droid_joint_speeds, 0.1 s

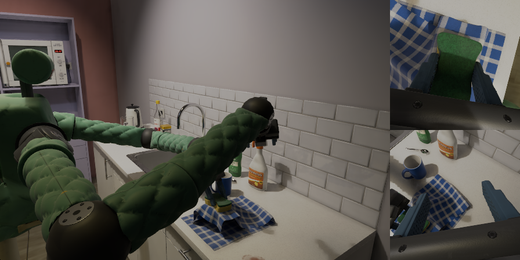R joints 44 92 -28 110 -67 55 -33, 698 -564 1263, 62 47 -63, 70 -69 17, 74. L joints 75 -6 -80 92 -114 72 8, 612 -453 1022, 10 -50 -86, -99 -6 -8, 46. Torso joints 705. Camera 49 -1160 1533, 52 81 -26, 84 -54 0

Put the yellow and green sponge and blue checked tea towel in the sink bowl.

[-0.01, -0.45, -0.08, -0.25, -0.39, 0.65, -0.18, 0.33, 0.00, 0.00, 0.00, 0.01, 0.00, 0.00, 0.01, 0.60, -0.001]
